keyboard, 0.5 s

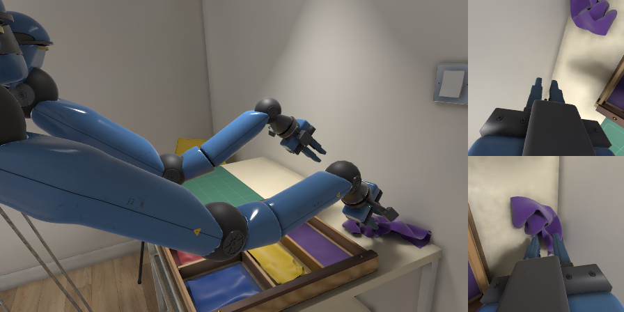R 342 433 741, 55 72 43, 57 -69 44, 29. L 240 312 932, 69 69 20, -62 72 -32, 18. Base. Camera 1286, -2 31 95, 100 7 0

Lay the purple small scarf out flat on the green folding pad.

R> d16 f19 w12
